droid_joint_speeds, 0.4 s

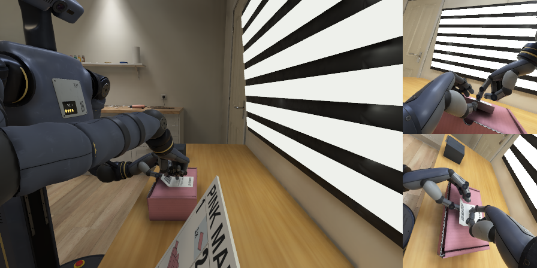R joints 67 45 -82 119 65 -60 13, 434 -67 95, -4 -8 -100, 46 88 -9, 0, tips 33 78 95, 29 110 122, 5 41 64, -10 38 58, -22 37 54. L joints -20 8 -45 114 73 46 -39, 409 9 104, 86 -42 -28, -50 -61 -62, 20, tips 15 -29 125, 20 -64 125, 4 -63 125, -12 -64 122, -28 -66 109. Torso joints 656. Base. Camera 523 -605 376, 1 98 -22, 100 -1 2

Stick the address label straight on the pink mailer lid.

[-0.01, 0.00, 0.00, -0.01, 0.00, 0.02, -0.01, 1.00, 0.000, 0.000, 0.000, 0.000, 0.000, 0.000, 0.000, 0.000, 0.000, 0.000, 0.000, 0.000, 0.000, 0.000, 0.000, 0.01, -0.01, -0.01, -0.03, -0.04, 0.04, 0.03, 0.79, 0.000, 0.000, 0.000, 0.000, 0.000, 0.000, 0.000, 0.000, 0.000, 0.000, 0.000, 0.000, 0.000, 0.000, 0.000, 0.000, 0.000, 0.000, 0.000]
